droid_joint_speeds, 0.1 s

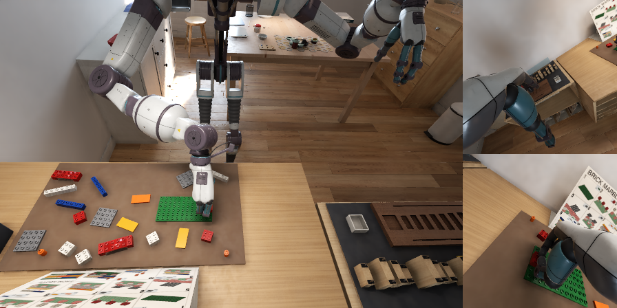R joints 61 31 -65 95 19 -73 65, 750 -72 32, 4 0 -100, 100 -8 4, 0, tips 25 47 129, 28 65 132, 9 54 87. L joints 8 59 44 127 70 -100 14, 453 544 411, 0 0 -100, -100 0 0, 119, tips 21 13 152, 30 -130 154, 6 -130 154. Torso joints 532. Base. Camera 1140 -50 748, -66 9 -74, 6 100 6

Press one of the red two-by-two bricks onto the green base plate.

[-0.01, 0.02, 0.01, 0.04, -0.01, 0.00, 0.02, 1.00, 0.000, 0.000, 0.000, 0.000, 0.000, 0.000, 0.000, 0.000, 0.000, -0.01, -0.01, 0.03, 0.02, 0.00, -0.02, 0.00, 0.00, 0.000, 0.000, 0.000, 0.000, 0.000, 0.000, 0.000, 0.000, 0.000, 0.000, 0.000, 0.000, 0.00]
